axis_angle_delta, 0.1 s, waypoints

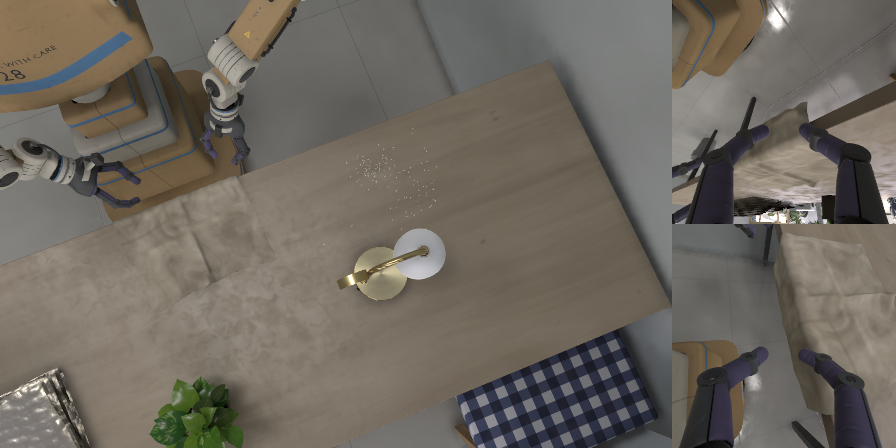R 336 36 769, 34 58 -74, 94 -22 25, 34, tips 0 -26 146, 0 25 147. L 336 265 770, 31 -31 -90, 65 76 -4, 34, tips 0 26 146, 0 -25 147. Camera 772 382 1937, -16 6 -99, 36 93 0

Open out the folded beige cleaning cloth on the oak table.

right position: 0.0 -0.1 0.0; rotation: 0.90 0.23 0.36 0.3; gripper: 3.5; thumb: 0.0 -0.1 -0.1; index: 0.0 0.0 0.0
left position: -0.1 0.1 -0.1; gripper: 3.4; thumb: 0.0 0.0 0.0; index: 0.0 -0.1 -0.1
